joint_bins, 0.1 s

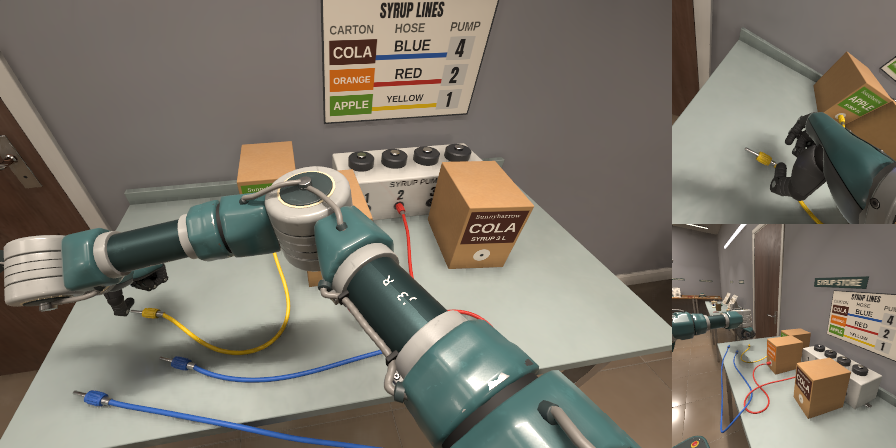R joints 90 -3 -98 74 -124 90 -68, 600 147 937, 4 8 -100, 85 -52 0, 17, tips 17 24 107, 17 70 108, 7 44 75, -10 40 66, -22 39 60. Torso joints 681. Base. Head -24 40. Camera 132 -36 1411, 69 -31 -65, -41 -91 0

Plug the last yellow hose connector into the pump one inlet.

123 128 130 127 123 128 127 47 128 128 128 128 128 128 128 128 128 128 128 128 128 128 128 128 128 128 128 128 128
